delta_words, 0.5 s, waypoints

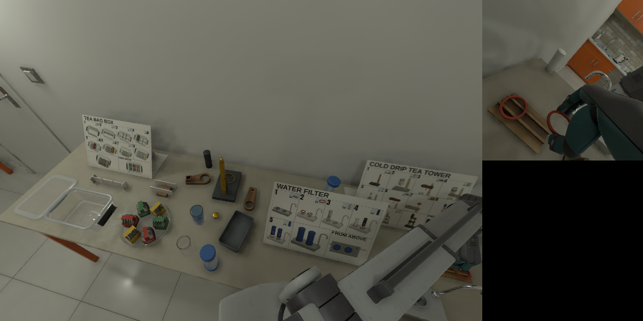R 794 810 233, 0 100 0, -15 0 -99, 40, tips 15 17 122, 24 71 123, 6 72 123, -8 31 76, -18 32 69. Base. Head -2 48. Camera 914, 0 74 67, 100 0 0

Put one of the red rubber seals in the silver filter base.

R left 96 up 100 near 7 ccw 3 close 1t500501500i500500499m500500500r500499499l501500500 B500500500
